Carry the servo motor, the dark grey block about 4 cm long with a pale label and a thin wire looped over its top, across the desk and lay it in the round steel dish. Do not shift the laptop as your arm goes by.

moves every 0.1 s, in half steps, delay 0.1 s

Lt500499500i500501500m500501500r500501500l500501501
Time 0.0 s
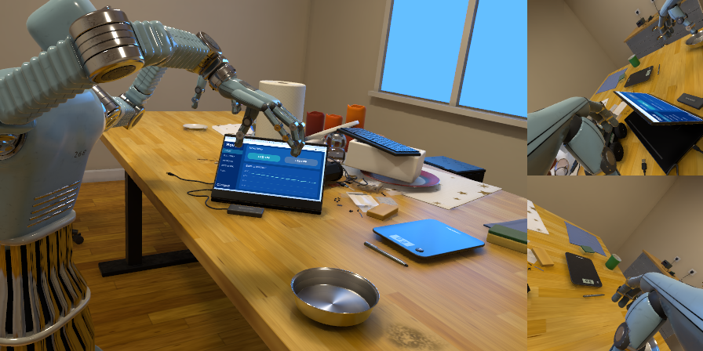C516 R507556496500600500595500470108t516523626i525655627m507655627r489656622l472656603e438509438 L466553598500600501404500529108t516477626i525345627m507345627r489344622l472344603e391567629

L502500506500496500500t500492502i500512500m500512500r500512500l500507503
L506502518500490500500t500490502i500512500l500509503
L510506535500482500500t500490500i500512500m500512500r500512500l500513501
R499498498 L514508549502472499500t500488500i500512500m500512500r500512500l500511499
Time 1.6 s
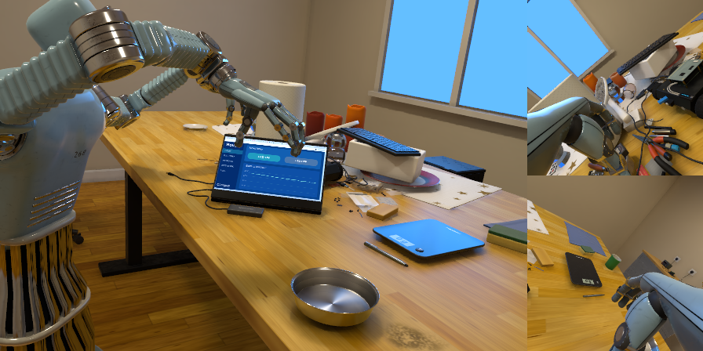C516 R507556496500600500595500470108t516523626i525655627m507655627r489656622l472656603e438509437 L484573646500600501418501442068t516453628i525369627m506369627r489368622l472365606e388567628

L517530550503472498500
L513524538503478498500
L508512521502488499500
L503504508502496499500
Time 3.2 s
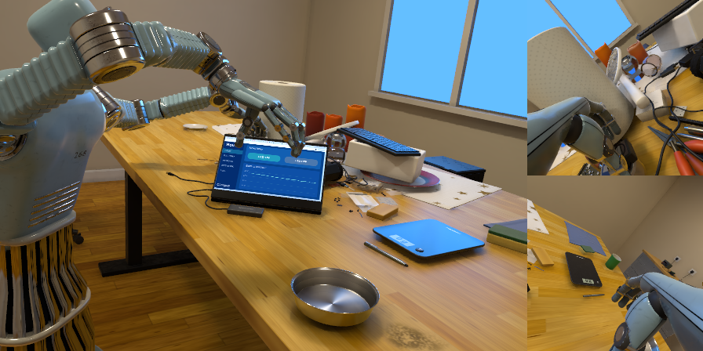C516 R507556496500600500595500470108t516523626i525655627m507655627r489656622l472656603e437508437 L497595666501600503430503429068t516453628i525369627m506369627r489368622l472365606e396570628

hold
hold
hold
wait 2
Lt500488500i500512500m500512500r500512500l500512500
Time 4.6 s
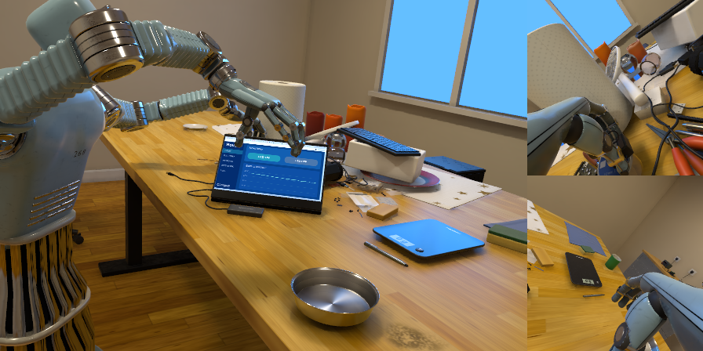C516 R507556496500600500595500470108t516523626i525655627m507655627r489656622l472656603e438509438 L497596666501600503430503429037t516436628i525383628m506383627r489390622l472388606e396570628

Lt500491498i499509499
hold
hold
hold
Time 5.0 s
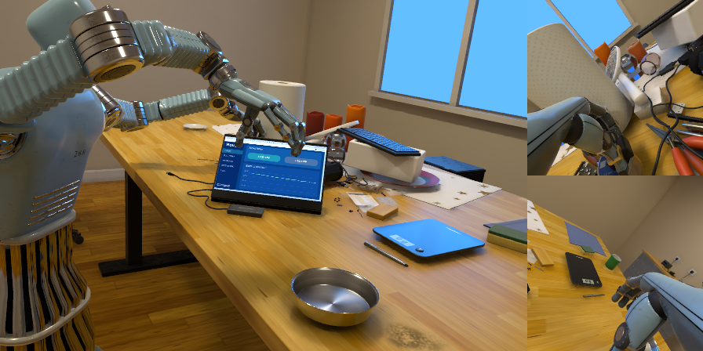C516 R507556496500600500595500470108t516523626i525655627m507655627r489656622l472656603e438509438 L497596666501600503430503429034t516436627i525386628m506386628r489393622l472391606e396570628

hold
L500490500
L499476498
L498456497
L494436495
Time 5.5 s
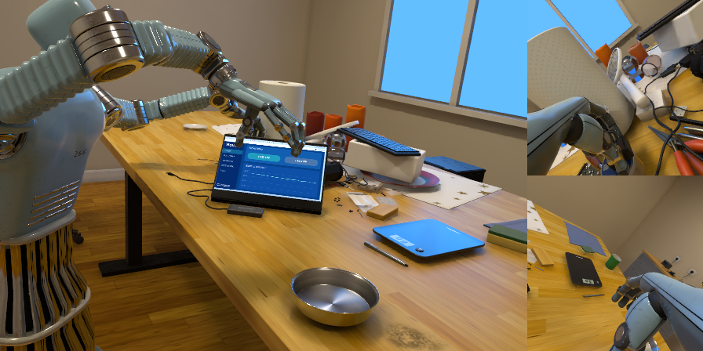C516 R507556496500600500595500470108t516523626i525655627m507655627r489656622l472656603e438509438 L497591666501600503430503429034t516436627i525386628m506386628r489393622l472391606e397568628

L488424487
L481420477
L478428474
L480446480
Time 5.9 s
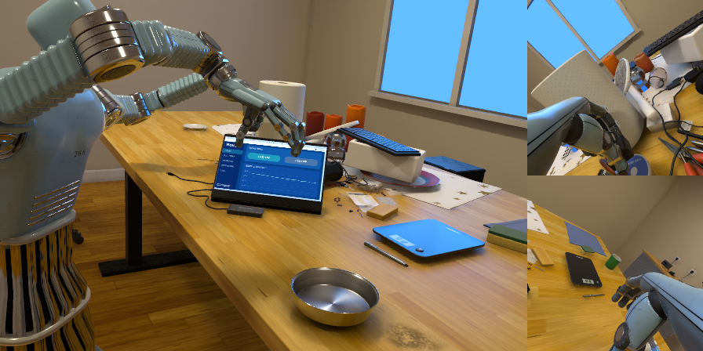C516 R507556496500600500595500470108t516523626i525655627m507655627r489656622l472656603e438509438 L493575662501600503430503429034t516436627i525386628m506386628r489393622l472391606e397563629

L488468487
hold
L499496498
hold
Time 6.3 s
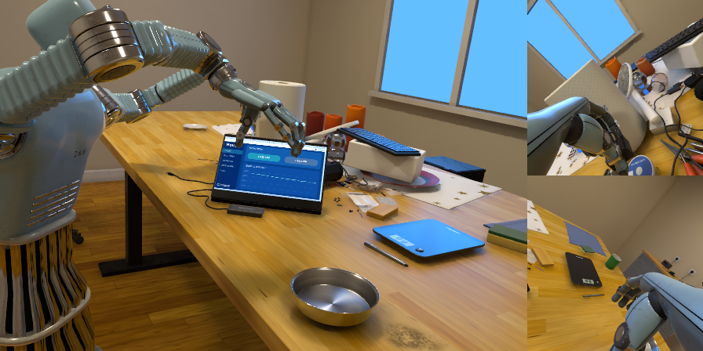C516 R507556496500600500595500470108t516523626i525655627m507655627r489656622l472656603e438509438 L491570660501600503430503429034t516436627i525386628m507386628r489393622l472391606e397562629

hold
hold
R495500484 L512500489501504494500
R488500464 L527500475502510489500e497506500
R483500440 L543500461503516483500
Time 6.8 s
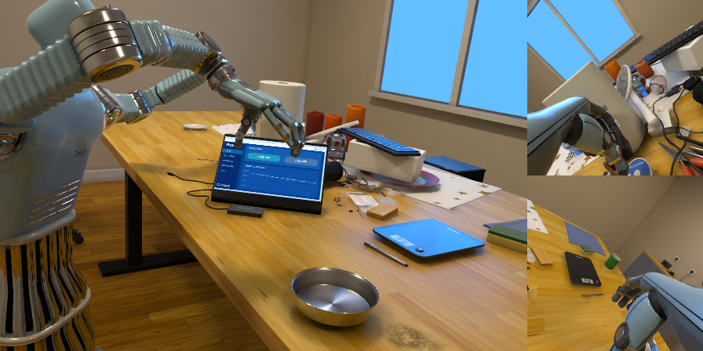C516 R506557493500600500595500470108t516523626i525655627m507655627r489656622l472656603e436509434 L494571658505600503428506431034t516436627i525386628m506386628r489393622l472391606e397563629

R478498422 L559500449503520480500
R472496411 L573500444502522476500
R469496404 L582500440503522473500
R469496401 L589500445503516473500
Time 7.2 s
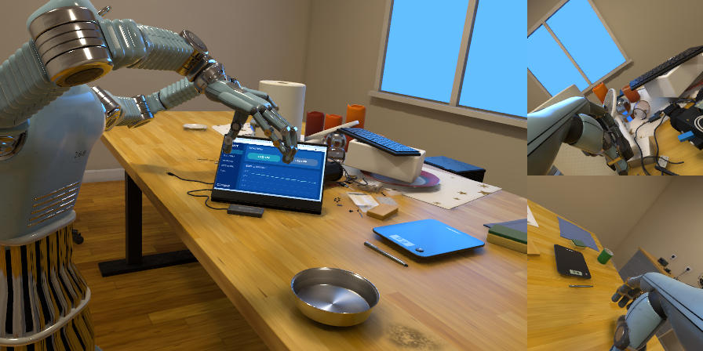C516 R500556474501600500595499470108t516523626i525655627m507655627r489656622l472656603e427510417 L511571646522598503420520444034t516436627i525386628m507386628r489393622l472391606e401567628

R473498398 L593496451502512476500
R472498397e427510427 L598492458502508479500e557492493
R469496396e420510432 L601490458503502480500e567480490
R468496399e419516438 L600486457504498485500
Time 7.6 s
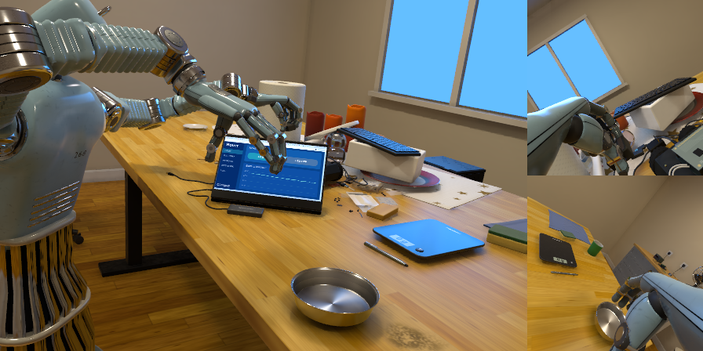C516 R493555452501600500595500470108t516523626i525655627m507655627r489656622l472656603e410513400 L533570636537593503421533449034t516436627i525386628m507386628r489394622l472391606e414566626

R468500402e419520448 L598478451502500489500
R466500406e417520454 L584468439499504496500
R463498406e414520461 L565460430497508500500
R460496405 L542448419497516502500
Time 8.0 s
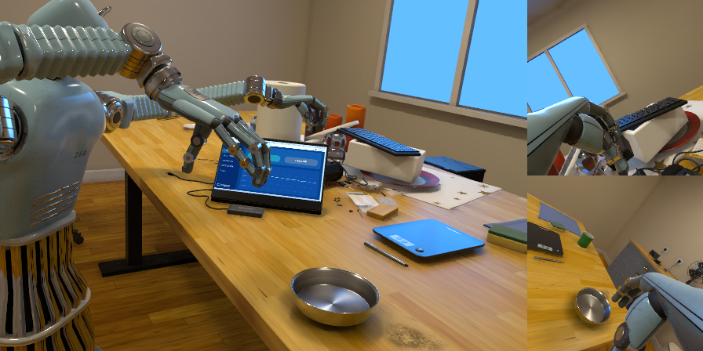C516 R485555431500600500595500470108t516523626i525655627m507655627r489656622l472656603e391517390 L551564622539592501420535451034t516436627i525386628m507386628r489393622l472391606e430554621

R460500405 L527448411496522508500
R461500407 L516450407495528514500
R460500405 L507448405493530515500
R459496406 L499448404493532515500
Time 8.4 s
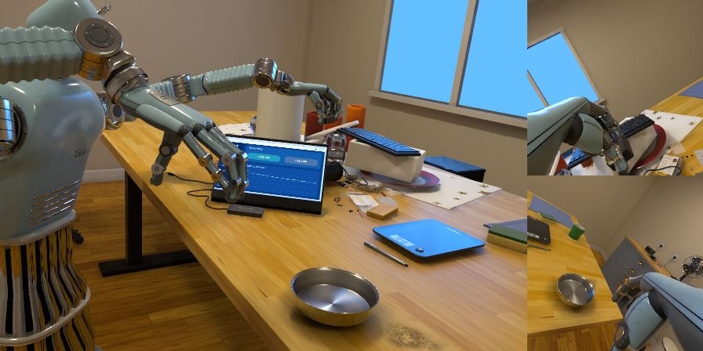C516 R476555410500600500596500470108t516523626i525655627m507655627r489656622l472656603e372522385 L554554601530595491409526466033t516436627i525386628m507386628r489394622l472391606e437543617

R460496408 L495450402496534515500
R463498413 L492454402497534517500
R466498420 L491456400497534517500
R472500438 L490460398499534516500
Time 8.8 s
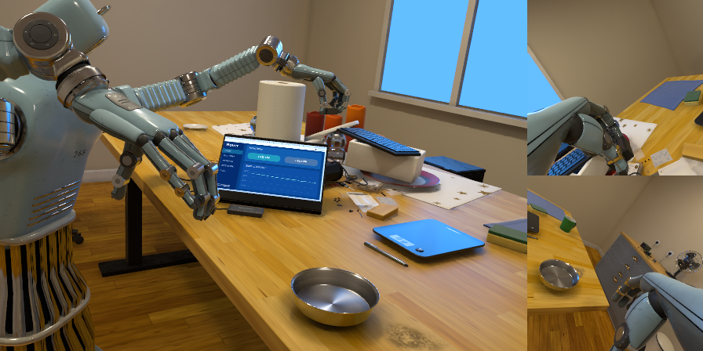C516 R468555391500600500596500470108t516523626i525655627m507655627r489656622l472656603e358525386 L552544579515598484401513490033t516436627i525386628m507386628r489394622l472391606e448543610

R480500460 L487464398502534516500
R490500480 L487466398503534515500
R497500492 L486468396505534514500
L483470396505532514500
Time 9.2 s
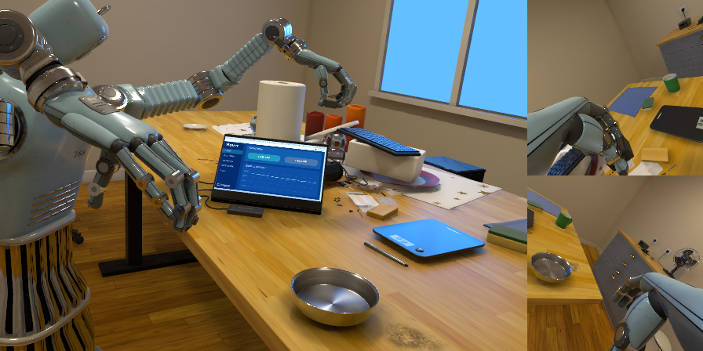C516 R465555385500600500595500470108t516523626i525655627m507655627r489656622l472656603e354526387 L547537556499599485401501516033t516436627i525386628m507386628r489394622l472391606e461541597

L482474394505530511500
L482480391507530510500
L487484391506530508500
L488492389505528506500
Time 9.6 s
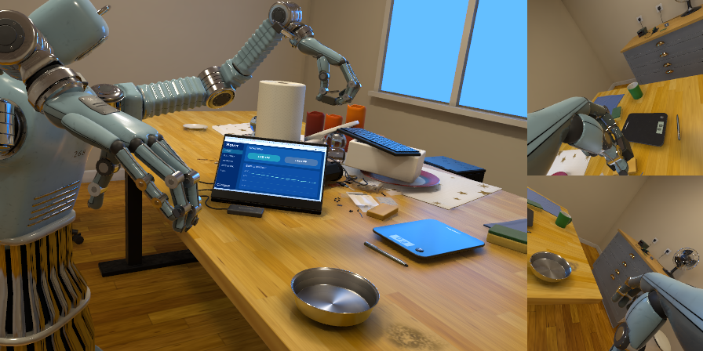C516 R465555385500600500595500470108t516523626i525655627m507655627r489656622l472656603e355526387 L543532533488599492408492538033t516436627i525386628m507386628r489393622l472391606e470536582

L487500388505524504500
L488510389506522501500
L491518393507520500500
L494526393506518498500
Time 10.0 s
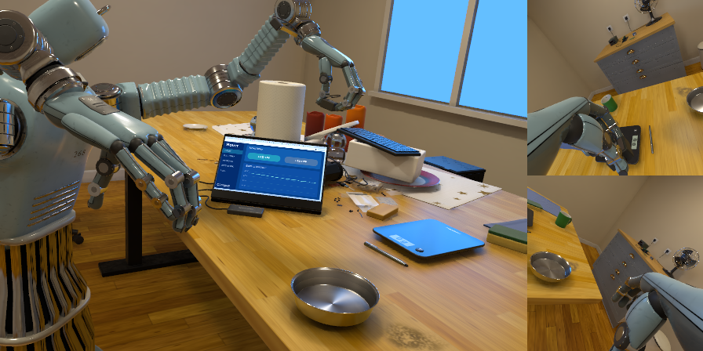C516 R465555385500600500595500470108t516523626i525655627m507655627r489656622l472656603e355526387 L540535509485599500416487553033t516436627i525386628m507386628r489393622l472391606e475534567

L495532392504516495500
L496540396502514493500e513516453
L496546399502512493500
L497550401500508493500
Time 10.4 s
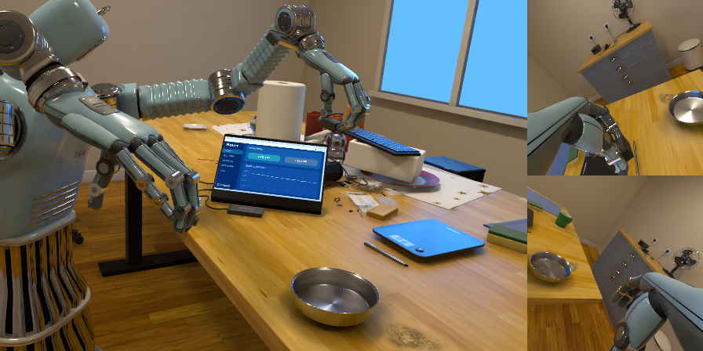C516 R465555385500600500595500470108t516523626i525655627m507655627r489656622l472656603e355526387 L539542489488599504421488561033t516436627i525386628m507386628r489393622l472391606e477537557

L498552402498506491500
L497556408498506491500
L497560411498506491500
L494560410498504491500
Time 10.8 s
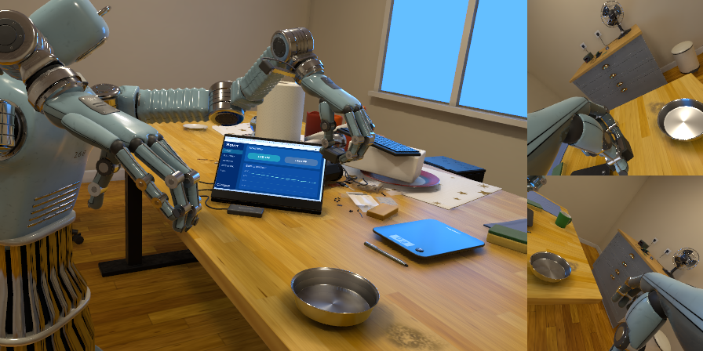C516 R465555385500600500595500470108t516523626i525655627m507655627r489656622l472656603e355526387 L538554467494600505424493565033t516436627i525386628m507386628r489394622l472391606e479543546

L494562410497502492500
L495562415497502492500
L496562416
L495562415496500495500
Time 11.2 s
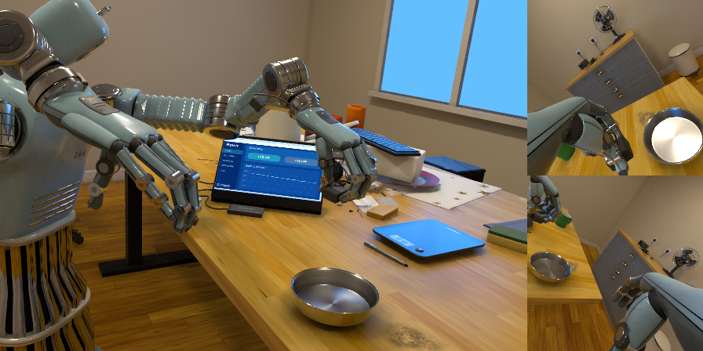C516 R465555385500600500595500470108t516523626i525655627m507655627r489656622l472656603e355526387 L537568448500600504426497567033t516436627i525386628m507386628r489393622l472391606e478550535

L492562412495500496500
L492562419e479516438
L494556428496498498500e479510441
L495542446
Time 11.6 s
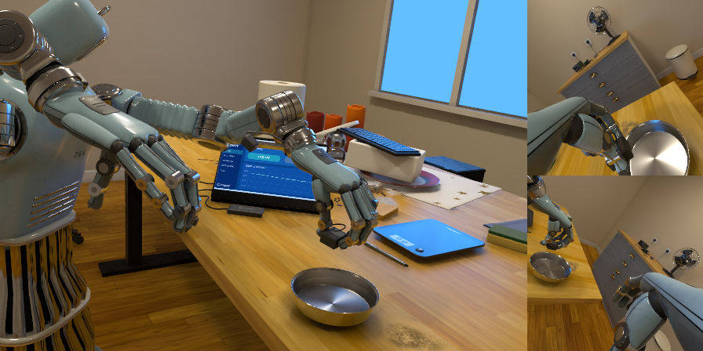C516 R465555385500600500595500470108t516523626i525655627m507655627r489656622l472656603e355526387 L535583427501600502426499567033t516436627i525386628m507386628r489393622l472391606e473554517

L496530464
L498514484497500500500
hold
hold
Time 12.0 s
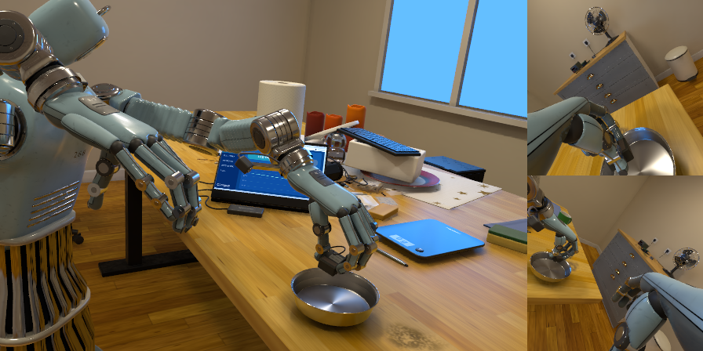C516 R465555385500600500595500470108t516523626i525655627m507655627r489656622l472656603e355526387 L534587422501600501426500567032t516435627i525388628m507386628r489393622l472391606e471556513

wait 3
R498498501
hold
hold
R498498501
hold
hold
L500512500
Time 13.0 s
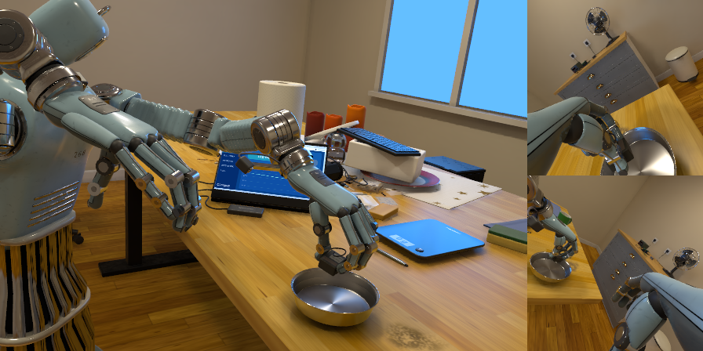C516 R465555385500600500595500470108t516523626i525655627m507655627r489656622l472656603e355526387 L534587422501600501425500567032t516435627i525388627m507386628r489393622l472391606e471556513

L499528498
L497546500
L496552498500498500500
L497546500
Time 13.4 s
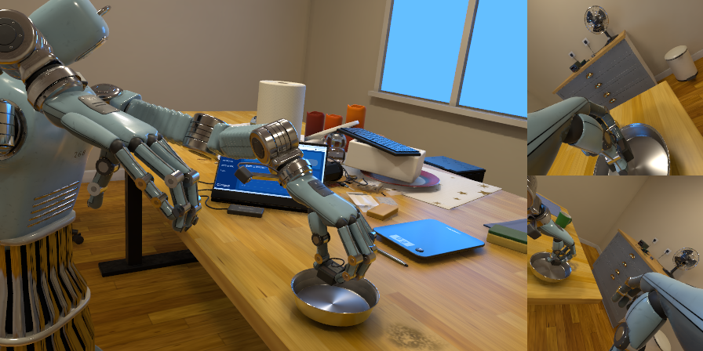C516 R465555385500600500595500470108t516523626i525655627m507655627r489656622l472656603e355526387 L534595421501600501425500567032t516435627i525388627m507386628r489393622l472391606e470561513

L500536500
L501528502
L501522502
L500510500
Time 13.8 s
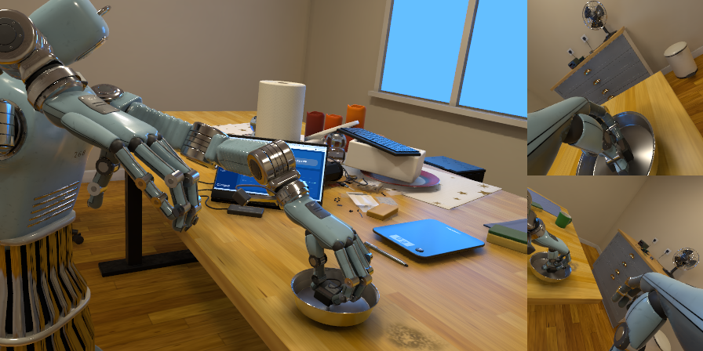C516 R465555385500600500595500470108t516523626i525655627m507655627r489656622l472656603e355526387 L534602421501600501425500566032t516435627i525388627m507386628r489393622l472391606e470564513

hold
hold
Lt501494500i500503500m500503499r500498500l500498500
R500500500 Lt501503501i500496501m500496500r500493501l500491501
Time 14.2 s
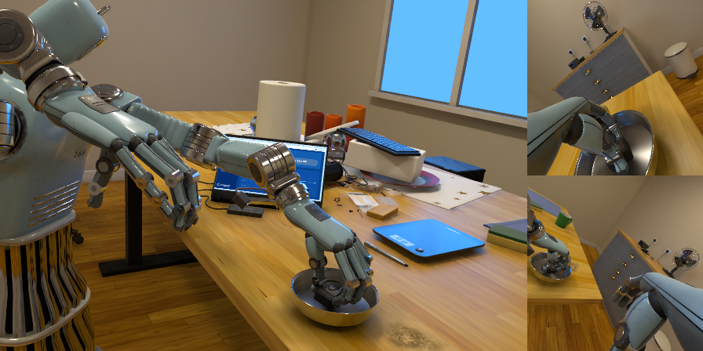C516 R465555385500600500595500470108t516523626i525655627m507655627r489656622l472656603e355526387 L534602421501600500425501566032t516435627i525388627m507386628r489393622l472391606e470564513

Lt500511501i500487500m500490500r500485500l500484500
Lt500514500i500485500m500486499r500485501l500481499
Lt500512500i500487499r500486499
Lt500506500i500495500m500495500r500491499l500493499
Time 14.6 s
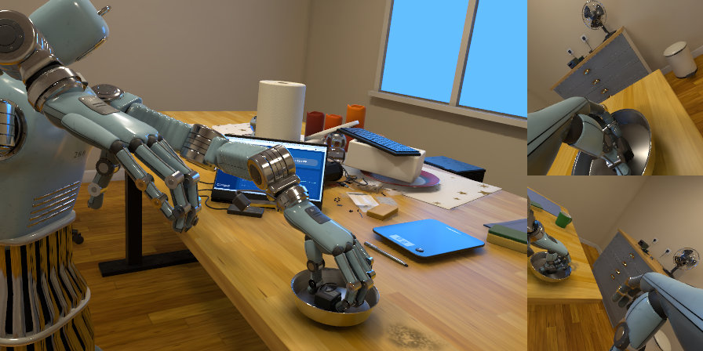C516 R465555385500600500595500470108t516523626i525655627m507655627r489656622l472656603e355526387 L534603421501600500425500566056t516447628i525375627m507374627r489378623l472372606e469565513

hold
hold
L500492500
L500478500
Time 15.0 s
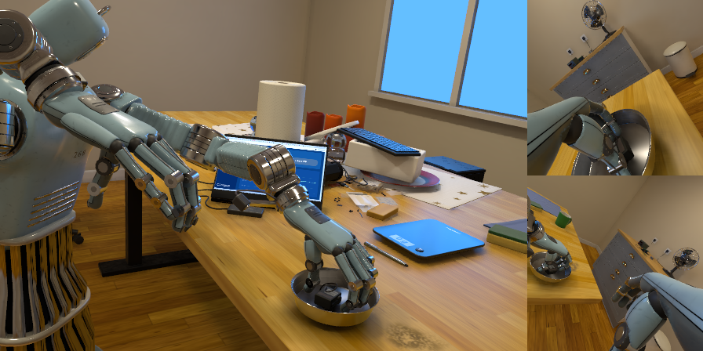C516 R465555385500600500595500470108t516523626i525655627m507655627r489656622l472656603e355526387 L534603421501600501425500566062t516450628i525372627m507372627r489371622l472368606e469564513

L498458501
L498438504
L492424509
L483416515
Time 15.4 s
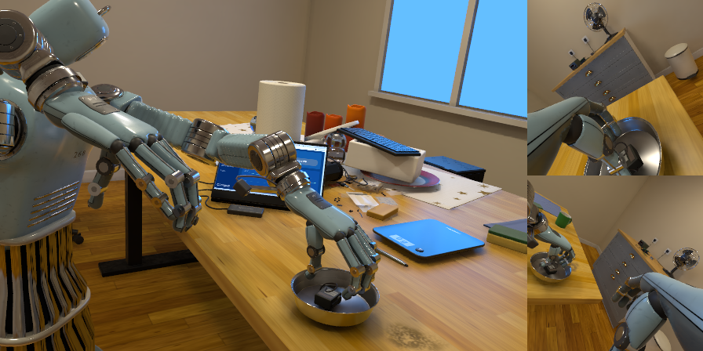C516 R465555385500600500595500470108t516523626i525655627m507655627r489656622l472656603e355526387 L533593421501600500425500566062t516450628i525372627m507372627r489371622l472368606e471559513

L478418521e515464527
L475426523
L475440521
L482454516
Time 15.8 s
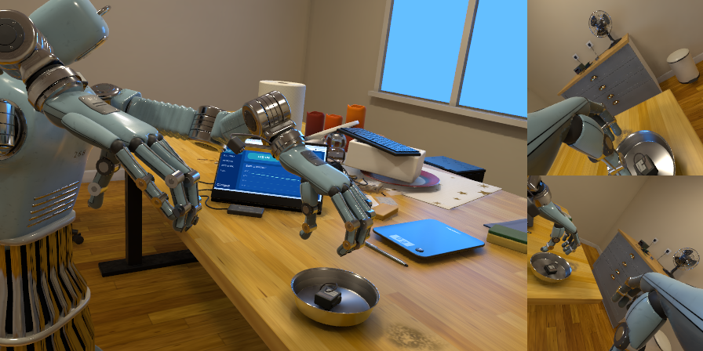C516 R465555385500600500595500470108t516523626i525655627m507655627r489656622l472656603e355526387 L530578425501600500425501566062t516450628i525372627m507372627r489371622l472368606e473554518

L488472511
hold
L498498501
hold
